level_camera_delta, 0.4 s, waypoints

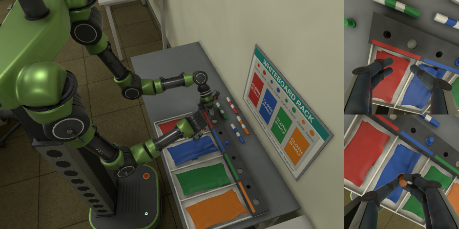R 50 1080 708, 24 96 13, 80 -12 -59, 3, tips 0 -11 145, 12 11 146, -12 7 146. L 128 1126 884, 0 100 0, 52 0 -85, 36, tips 0 27 145, 12 -26 147, -12 -26 147. Base. Camera 1227, -4 78 62, 100 6 0

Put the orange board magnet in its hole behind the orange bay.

R500500500500500500497t500508497i500490496m500495498 L500500500500500500500t500501500i500500500m500500500 B596483624
